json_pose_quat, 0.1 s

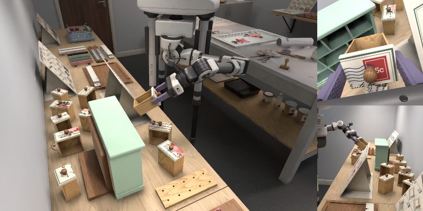R 647 3 246, 26 -80 -54, -96 -29 -3, 74. Base. Camera 1406 208 718, -81 -20 -55, -24 97 0
{"arm": {"position": [0.647, 0.003, 0.246], "rotation": [0.273, 0.701, -0.528, 0.394], "gripper": 0.074}, "base": [0.000, 0.000, 0.000]}

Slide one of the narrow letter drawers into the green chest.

{"arm": {"position": [0.642, -0.011, 0.242], "rotation": [0.284, 0.706, -0.473, 0.444], "gripper": 0.064}}
